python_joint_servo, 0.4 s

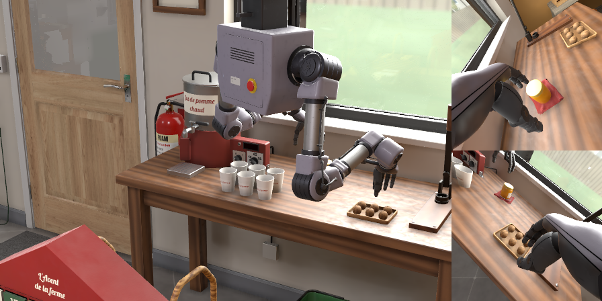R joints -18 10 128 37 -75 -31, 350 -201 952, 1 15 -99, 76 64 10, 32, tips 15 23 124, 23 70 125, 5 70 125, -13 71 121, -33 71 109. L joints 6 22 106 46 -81 -38, 478 298 969, 1 0 -100, -68 73 -1, 87, tips 15 4 124, 25 -98 126, 5 -98 126, -11 -40 66, -27 -38 59. Torso joints 597. Base. Camera -1369 -1706 1850, 55 77 -32, 81 -58 -1
right.servo_j([-0.321, 0.168, 2.232, 0.650, -1.316, -0.539])
right.gripper.move(0.032)
right.move_thumb(0.015, 0.023, 0.124)
right.move_index(0.023, 0.070, 0.125)
right.move_middle(0.005, 0.070, 0.125)
right.move_ring(-0.013, 0.071, 0.121)
right.move_little(-0.033, 0.071, 0.109)
left.servo_j([0.102, 0.376, 1.849, 0.811, -1.418, -0.665])
left.gripper.move(0.087)
left.move_thumb(0.015, 0.004, 0.124)
left.move_index(0.025, -0.098, 0.126)
left.move_middle(0.005, -0.098, 0.126)
left.move_ring(-0.011, -0.040, 0.066)
left.move_little(-0.027, -0.038, 0.059)
torso.move(0.597)
base.move(0.000, 0.000, 0.000)

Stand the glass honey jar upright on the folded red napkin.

right.move_thumb(0.015, 0.024, 0.124)
right.move_index(0.022, 0.070, 0.125)
right.move_ring(-0.012, 0.070, 0.121)
left.servo_j([0.101, 0.379, 1.845, 0.816, -1.415, -0.667])
left.move_little(-0.027, -0.038, 0.060)
